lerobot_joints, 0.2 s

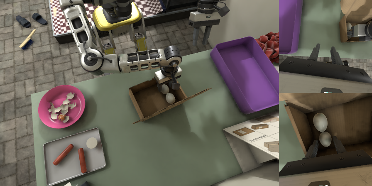R joints 76 5 -78 80 65 -94 70, 482 36 844, 17 0 -98, 2 -100 0, 50. L joints 55 63 -32 138 74 -99 47, 391 227 980, 51 -13 -85, -25 -97 0, 36. Torso joints 331. Base. Camera 674 -220 1498, -30 18 -94, 41 91 4
{"right_j1.pos": 76.3, "right_j2.pos": 5.4, "right_j3.pos": -78.4, "right_j4.pos": 80.2, "right_j5.pos": 65.0, "right_j6.pos": -94.4, "right_j7.pos": 70.4, "right_grip.pos": 46, "left_j1.pos": 55.3, "left_j2.pos": 62.8, "left_j3.pos": -31.7, "left_j4.pos": 137.9, "left_j5.pos": 73.5, "left_j6.pos": -98.5, "left_j7.pos": 46.6, "left_grip.pos": 33, "t1.pos": 330.6, "forward.pos": 0.0, "left.pos": 0.0, "turn_left.pos": 0.0}

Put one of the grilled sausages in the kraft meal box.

{"right_j1.pos": 81.8, "right_j2.pos": 5.2, "right_j3.pos": -75.6, "right_j4.pos": 80.6, "right_j5.pos": 69.8, "right_j6.pos": -99.0, "right_j7.pos": 70.5, "right_grip.pos": 46, "left_j1.pos": 55.4, "left_j2.pos": 62.8, "left_j3.pos": -31.7, "left_j4.pos": 137.9, "left_j5.pos": 73.5, "left_j6.pos": -98.6, "left_j7.pos": 46.6, "left_grip.pos": 33, "t1.pos": 330.4, "forward.pos": -0.1, "left.pos": 0.0, "turn_left.pos": 0.0}
